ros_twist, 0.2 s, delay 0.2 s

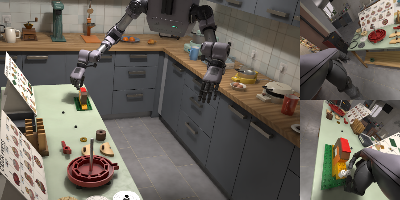R 374 -439 916, 0 0 -100, 99 14 0, 11, tips 15 27 108, 22 61 109, 5 45 63, -12 43 55, -28 40 51. L 593 425 1179, 0 0 -100, -100 0 0, 96, tips 15 12 123, 26 -105 124, 5 -106 125, -16 -106 122, -40 -102 103. Base. Camera 1973 704 1730, -85 -34 -40, -41 91 10

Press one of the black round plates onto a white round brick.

right_twist: {linear: {x: 0.202, y: 0.019, z: 0.010}, angular: {x: 0.00, y: 0.00, z: -0.34}}
right_gripper: {position: 0.010}
right_thumb: {thumb_x: 0.000, thumb_y: 0.000, thumb_z: 0.000}
right_index: {index_x: 0.000, index_y: 0.000, index_z: 0.000}
right_middle: {middle_x: 0.000, middle_y: -0.004, middle_z: 0.018}
right_ring: {ring_x: 0.000, ring_y: -0.006, ring_z: 0.020}
right_little: {little_x: 0.001, little_y: -0.008, little_z: 0.018}
left_twist: {linear: {x: 0.000, y: 0.000, z: 0.000}, angular: {x: 0.00, y: 0.00, z: 0.00}}
left_gripper: {position: 0.096}
left_thumb: {thumb_x: 0.000, thumb_y: 0.000, thumb_z: 0.000}
left_index: {index_x: 0.000, index_y: 0.000, index_z: 0.000}
left_middle: {middle_x: 0.000, middle_y: 0.000, middle_z: 0.000}
left_ring: {ring_x: 0.000, ring_y: 0.000, ring_z: 0.000}
left_little: {little_x: 0.000, little_y: 0.000, little_z: 0.000}
cmd_vel: {linear: {x: 0.000, y: 0.000}, angular: {z: 0.00}}
